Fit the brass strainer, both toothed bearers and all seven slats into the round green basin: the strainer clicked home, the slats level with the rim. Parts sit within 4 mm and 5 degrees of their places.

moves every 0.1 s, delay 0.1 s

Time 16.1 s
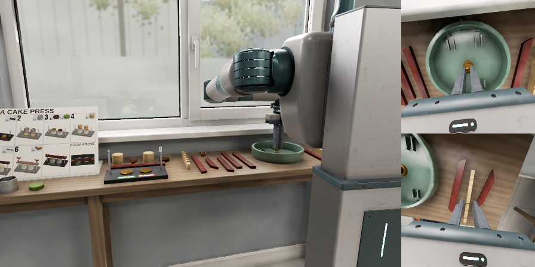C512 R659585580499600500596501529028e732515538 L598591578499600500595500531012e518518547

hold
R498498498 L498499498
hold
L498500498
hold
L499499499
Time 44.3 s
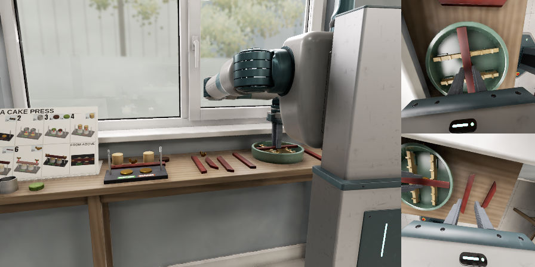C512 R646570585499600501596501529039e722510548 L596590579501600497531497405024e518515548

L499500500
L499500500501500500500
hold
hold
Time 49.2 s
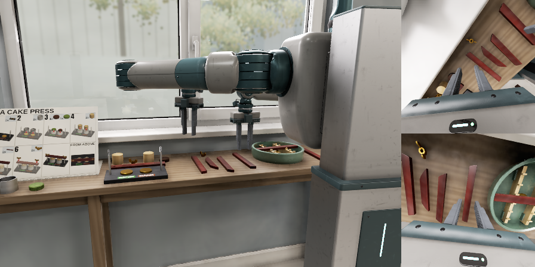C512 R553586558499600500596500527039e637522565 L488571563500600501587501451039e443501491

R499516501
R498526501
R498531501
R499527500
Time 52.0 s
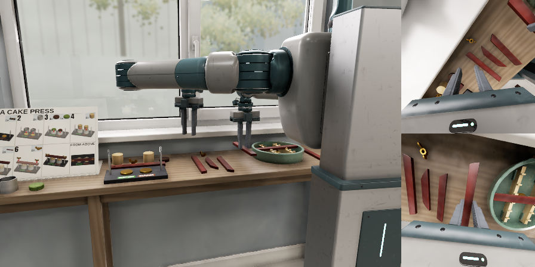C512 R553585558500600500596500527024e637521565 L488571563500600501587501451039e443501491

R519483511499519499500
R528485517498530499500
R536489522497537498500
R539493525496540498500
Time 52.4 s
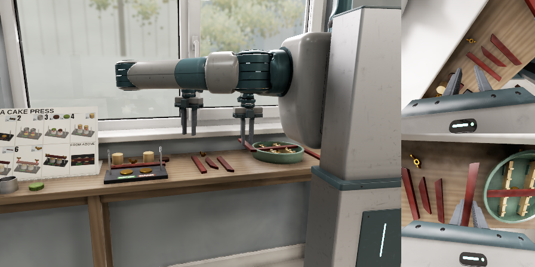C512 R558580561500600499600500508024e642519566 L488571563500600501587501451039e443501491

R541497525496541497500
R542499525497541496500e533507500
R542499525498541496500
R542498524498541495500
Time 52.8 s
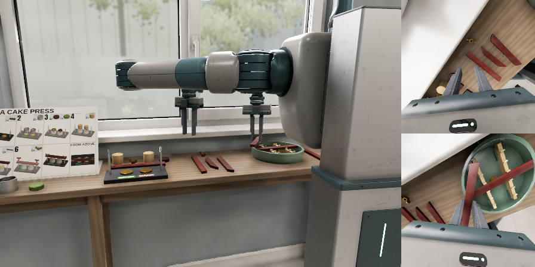C512 R571579570502600494592496461024e654520567 L488571563500600501587501451039e443501491

R542499525498541495500
R542501525497540494500
R540504524498539494500
R537508520498535494500
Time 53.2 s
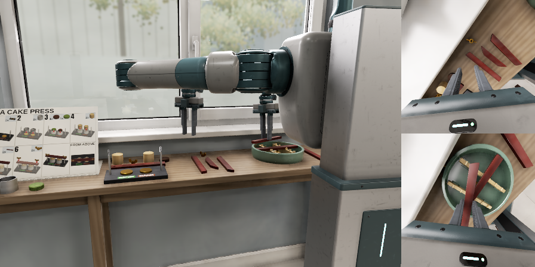C512 R585579579504599490562490422024e665521567 L488571563500600501587501451039e443501491

R527512512499525496500
R515514505500514498500
R506511500501506499500
R502506499
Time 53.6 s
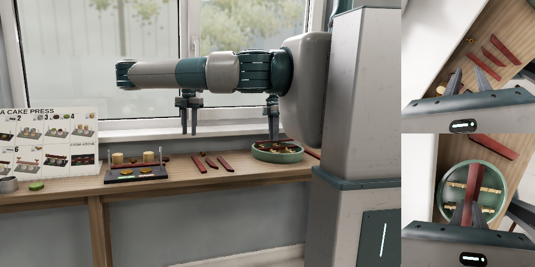C512 R595583585505599486532485406024e672523566 L489571563500600501587501451039e443501491

hold
hold
hold
R500501501
R500503503
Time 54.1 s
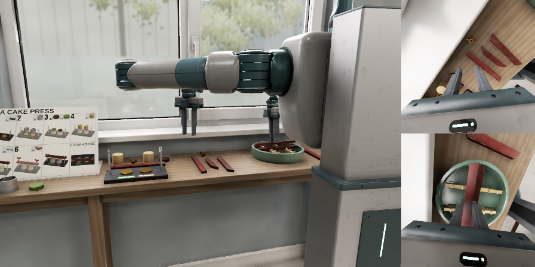C512 R595585585506599487530486406024e672523566 L488571563500600501587501451039e443501491

R500506503
R500508502
R499507501
R499504502
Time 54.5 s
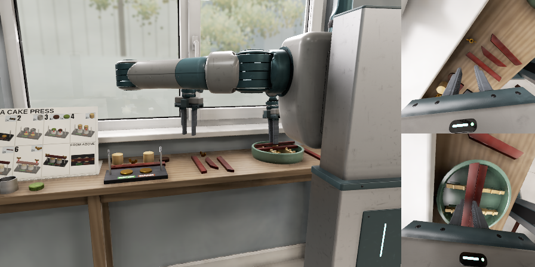C512 R595587586506599487530486406024e671524566 L488571563500600501587501451039e443501491

R499501502
R499500502
R500500501501500501500
R500501499502500502500
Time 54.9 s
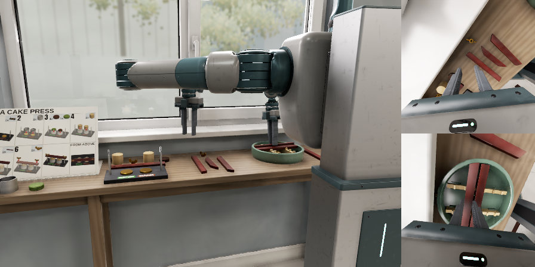C512 R594588586506599487530485406024e670525565 L488570563500600501587501451039e443501491

hold
hold
hold
R501499500501500500514 L504501494500494500500
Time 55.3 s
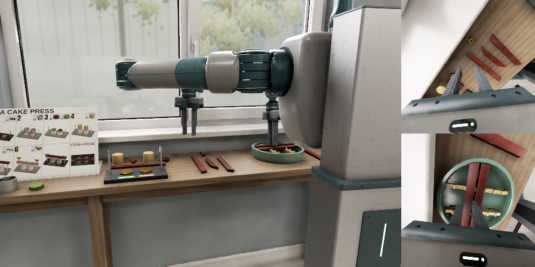C512 R594589586504599488530487406024e671525565 L488571563500600501587501451039e443501491

R501499500501500500507 L508505487500488500500
L513513477500477500500
R501498499 L517520469500469500500
R501492500 L520525463500463500500
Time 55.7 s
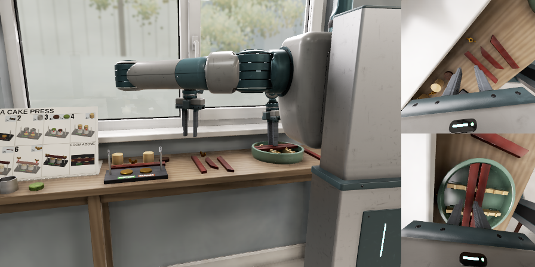C512 R594589587505599489530488405031e671525565 L491573559500600501593501463039e442502489

R503485501500499500500 L522526461500461500500
R515479501501493501500 L520524465500464500500
R532476500502487502504 L517521472500470499500
R555475499503479503500 L512517482500480499500
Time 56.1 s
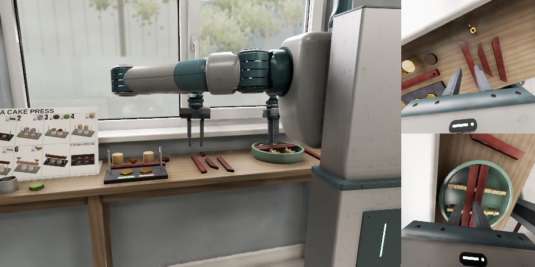C512 R595585587505599489532488406031e673523566 L497582547499600501600501506039e440507484

R572476499503474504500 L507513489
R579477499504471504500 L504508495
R579480498504470504504
R575482497504470503500
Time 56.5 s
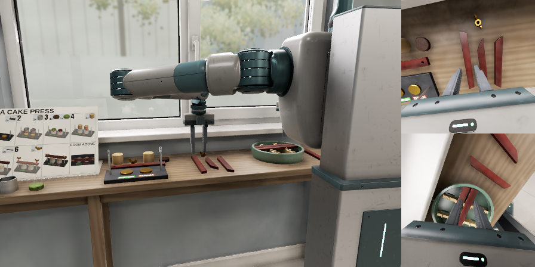C512 R617577587502600495558494418035e694518561 L500587542500600501597500524039e440509483

R570484496504472502500
R556487497503478501500
R540490497502485500500
R522494498
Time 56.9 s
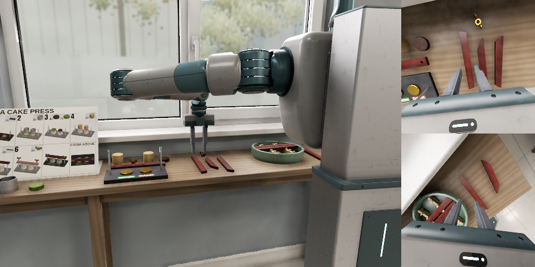C512 R641571587500600500581501442039e717514551 L500587542500600501597500524039e440510483

R509497499500496499500
R502499499
hold
hold
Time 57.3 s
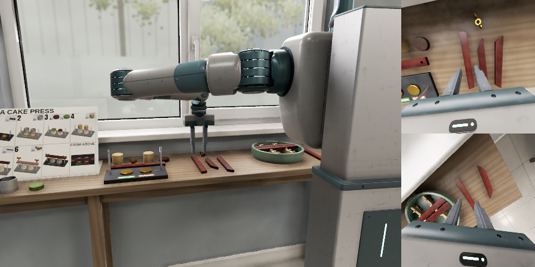C512 R646570587500600501585501448039e721513548 L500587542500600501597500524039e440510483

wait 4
R499500499 L500499499
hold
hold
hold
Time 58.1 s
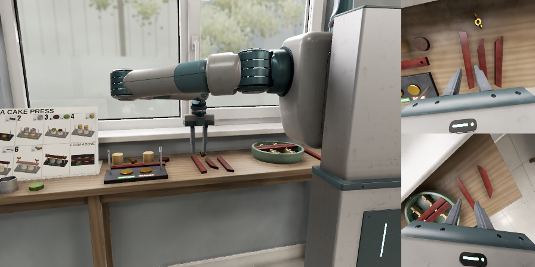C512 R646570587500600501585500448039e721513548 L500587542500600501597500523039e440510483

R501499499 L500509500
L500519501e503506505
L499529501e504509506
L499531501500499500500
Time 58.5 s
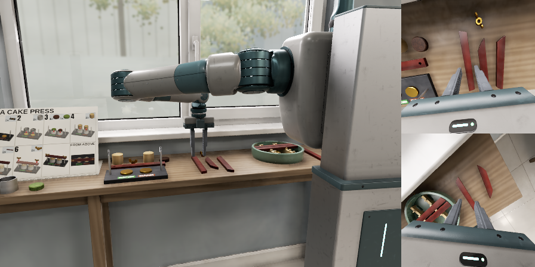C512 R646570587500600501585500448039e721513548 L500591543500600500597500523039e440511483

L499526500
L499517500
hold
hold
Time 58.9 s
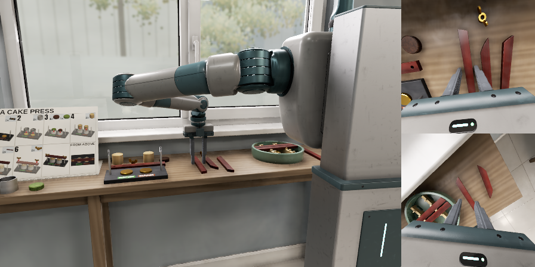C512 R646570587500600501585500448039e721513548 L500600543500600500597500524039e441514484

hold
L500499499500500500461
hold
hold
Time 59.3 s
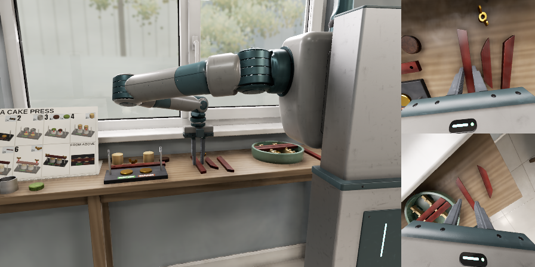C512 R646570587500600501585500448039e721513548 L499600543500600500597500524024e441514484

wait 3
R500499499
L501493500
L501485500
L502472499
L502464498
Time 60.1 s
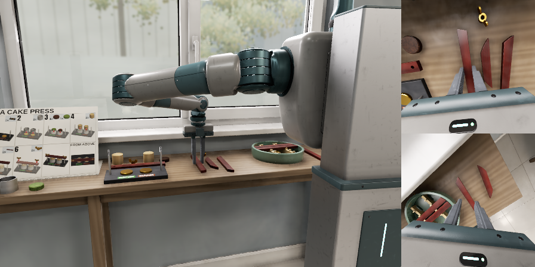C512 R646570587500600501585500448039e721513548 L499598543500600500597500524024e441513484

L502465499
L501471499
L500482500
L500491500
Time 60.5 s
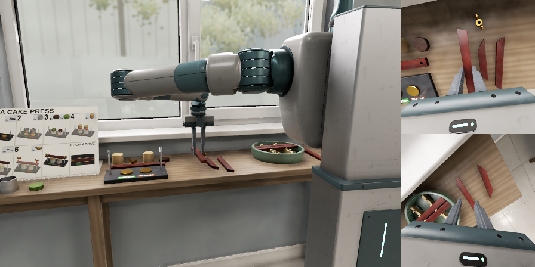C512 R646570586500600501585500448039e721513548 L500587543500600501597500524024e440509483

hold
hold
L504491500501502500500
L510484501501504501500
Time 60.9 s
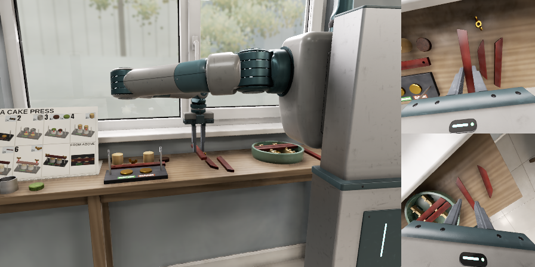C512 R646570587500600501585500448039e721513548 L500585543500600500597500524024e440509483

L527479507501511501500
L545479512501519501500e520493543
L562485517502526501500e529496556
L572492519503531502500e538499564
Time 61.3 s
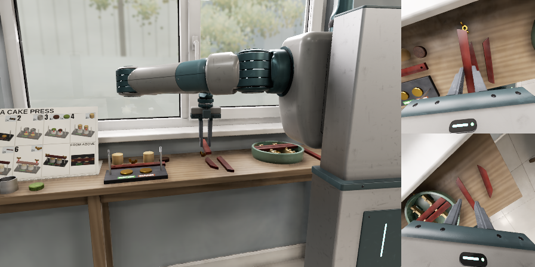C512 R646570586500600501585500448039e721513548 L510579546499600502600501509024e443507490

L578497519503532502500e547501568
L580498518503533502500
L579497518503533502500
L578497518503533502500
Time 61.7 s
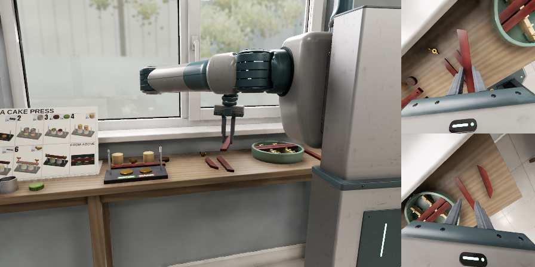C512 R646570587500600501585500448039e721513548 L536578554497600506596504471024e458507513

L578498519503533503500
L578499519503533503500
L577499520503533503500e571496544
L575498521502533503500
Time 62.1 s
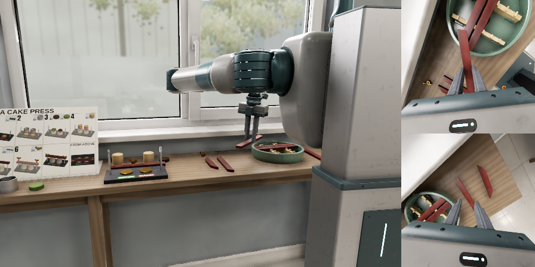C512 R646570587500600501585500448039e721513548 L563578561496600509577509436024e480507533

L574497521502532504500
L572499519502530504500
L564507516503526503500
L551516514503522502500
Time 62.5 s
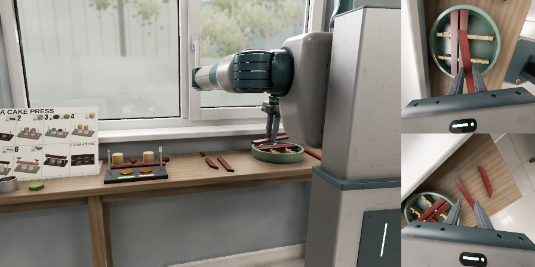C512 R646570587500600501585500448039e721513548 L589578568495599512547513413024e506505546

L531521510502515501500
L514522506
L503515502501503500500
hold
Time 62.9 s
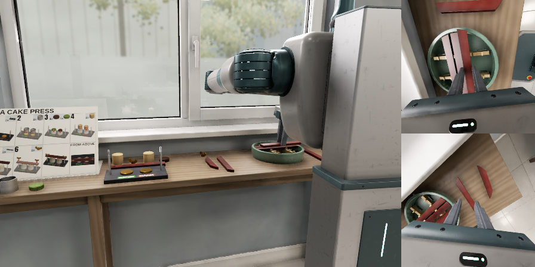C512 R646570587500600501585500448039e721513548 L600585572496599515531515406024e520509549

hold
hold
hold
hold
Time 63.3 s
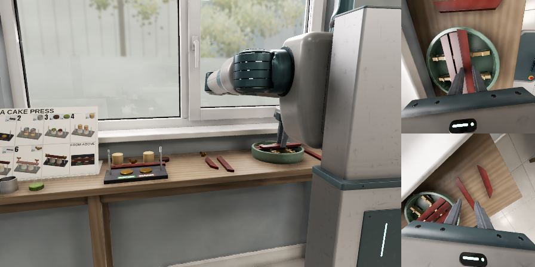C512 R646570587500600501585500448039e721513548 L600586572496599515531516406024e520510549

hold
hold
L498499499
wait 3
L499502499
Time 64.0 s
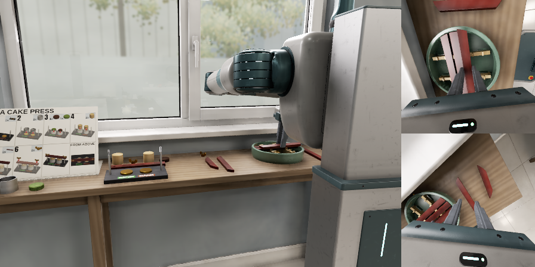C512 R646570587500600501585500448039e721513548 L599586572496599515531516406024e519510549

L499505500
L498507500
L498506499
L499504497
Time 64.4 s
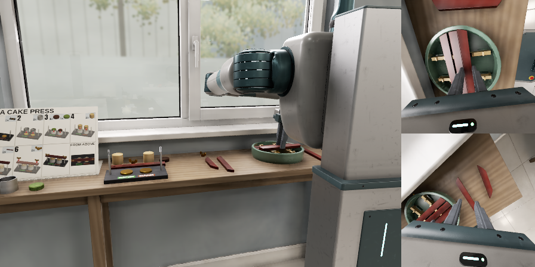C512 R646570587500600501585500448039e721513548 L599588572496599515531515406024e519511549

L500501495
L501500494
L500500495499500500500
L500501497
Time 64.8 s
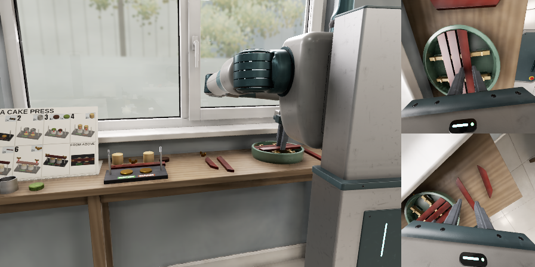C512 R646570587500600501585500448039e721513548 L599589571496599515531516406024e519512549

L499501499498500499500e500500500
hold
hold
hold
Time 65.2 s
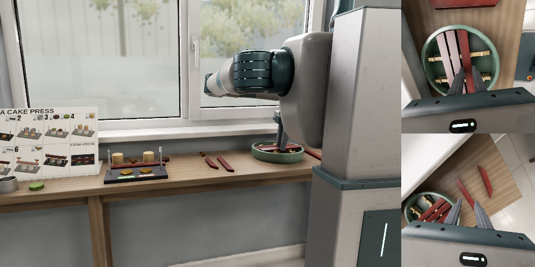C512 R646570587500600501585500448039e721513548 L599590571496599513531513406024e519512549

R499504497500493500500 L499499499500500500515
R498510496500484500500 L499499499500500500507
R496519494500472500500
R495525493500464500500 L499498499
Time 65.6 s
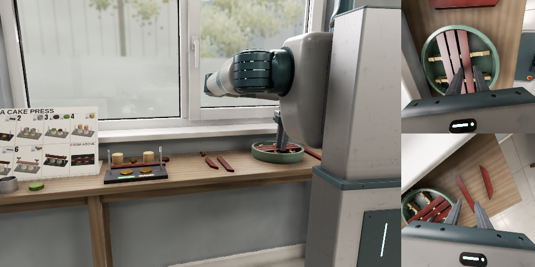C512 R646573586500600501591500458039e721513548 L599590571496599513531513406031e519512549

R495529492500459500500 L499490498
R496529493500460500500 L496482497500502500500
R497524494501469500500 L483474492499511501500
R498518494501480500500 L468473486498521502500
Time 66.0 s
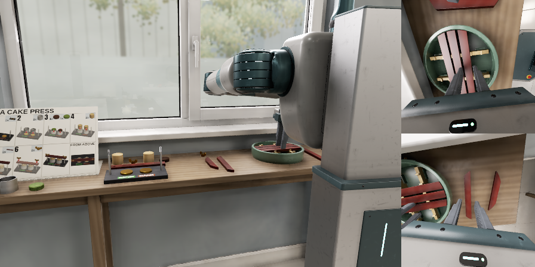C512 R644583584500600500600500503039e721518547 L598586571496599513530513405031e518510549

R499510496 L453479480497531503500
R499505497500496500500 L445488477496537503504
L440494477495540503500
R499499499 L439497477495541503497e440491475
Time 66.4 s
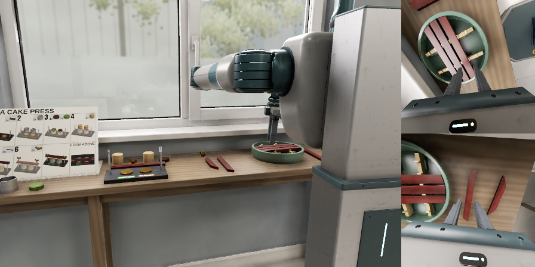C512 R644587583499600501599501516039e721520547 L583580564498599511493511401035e504504545

L438498477495541503500e442490472
L438500476495542503500e442493468
L437500475495542502500e441495463
L436500474496542501500e442495458
